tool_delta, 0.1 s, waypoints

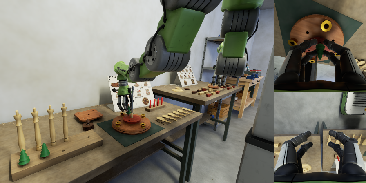R 617 140 1021, 0 100 0, -74 0 -67, 46, tips 18 -31 147, 18 31 146, -18 31 146, -18 -31 146. L -54 305 828, 16 98 -9, 52 0 86, 15, tips 18 15 147, 18 -15 147, -18 -15 147, -18 15 147. Base. Camera 1160, 1 22 97, 100 -5 0

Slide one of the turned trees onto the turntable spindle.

R500500500500500500501t500499500i500500500m500500500r500500500 L503498508500500500499t500500500i500500500m500504498r500495498 B500501500
